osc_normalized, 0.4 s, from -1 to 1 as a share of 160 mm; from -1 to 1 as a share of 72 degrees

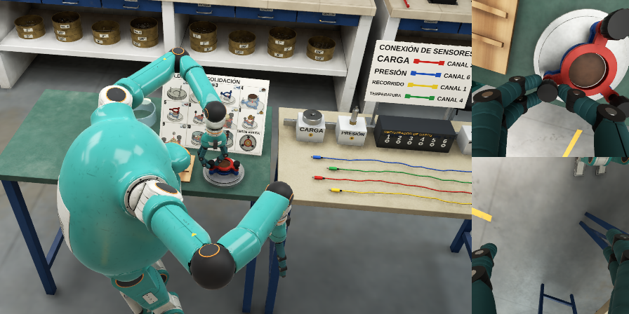R 297 -383 162, 0 0 -100, 0 100 0, 126, tips 0 -75 146, 12 74 147, -12 74 147. L 324 111 83, -3 2 -100, 97 -24 -3, 16, tips 0 16 145, 12 -18 147, -12 -16 146. Base. Camera -185 -1083 1260, 34 67 -66, 91 -42 4

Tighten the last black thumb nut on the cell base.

[0.000, 0.000, 0.000, 0.000, 0.000, 0.000, -1.00, 0.000, 0.000, 0.000, 0.000, 0.000, 0.000, 0.000, 0.000, 0.000, -0.004, -0.004, -0.001, -0.003, 0.002, -0.522, 0.98, 0.000, 0.000, 0.000, 0.000, 0.006, 0.000, 0.000, 0.000, 0.000, 0.000, 0.000, 0.000]
